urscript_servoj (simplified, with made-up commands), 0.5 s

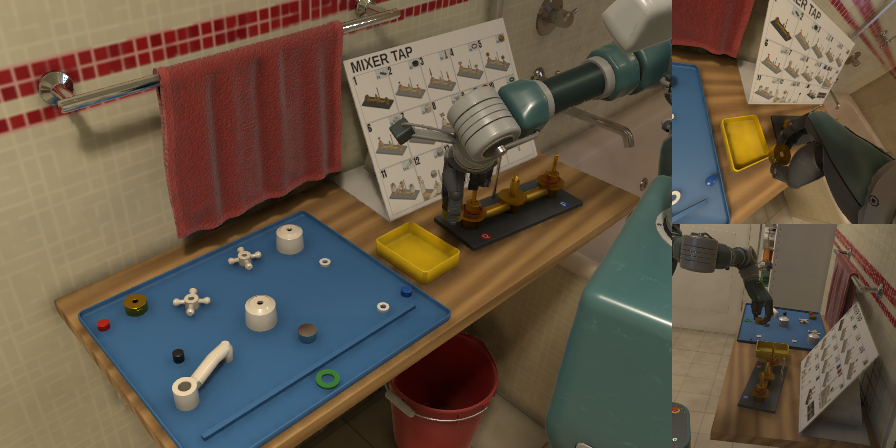R joints 124 74 -129 137 -120 99 -58, 397 -314 136, 0 0 -100, 48 -88 0, 27, tips 15 24 124, 24 67 125, 6 67 125, -10 42 56, -22 42 51. Torso joints 631. Base. Camera 49 486 698, 48 -67 -57, -81 -58 1
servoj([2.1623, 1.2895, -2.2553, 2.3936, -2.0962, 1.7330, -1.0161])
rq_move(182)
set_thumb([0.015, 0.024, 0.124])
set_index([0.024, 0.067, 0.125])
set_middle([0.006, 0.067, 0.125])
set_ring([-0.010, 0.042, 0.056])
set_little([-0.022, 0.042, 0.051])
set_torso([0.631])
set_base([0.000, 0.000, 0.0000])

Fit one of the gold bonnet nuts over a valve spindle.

servoj([2.1207, 1.5863, -2.1391, 2.3438, -2.2418, 1.5518, -1.5866])
rq_move(221)
set_thumb([0.016, 0.036, 0.122])
set_index([0.023, 0.060, 0.124])
set_middle([0.006, 0.060, 0.123])
set_little([-0.021, 0.041, 0.051])
set_torso([0.629])
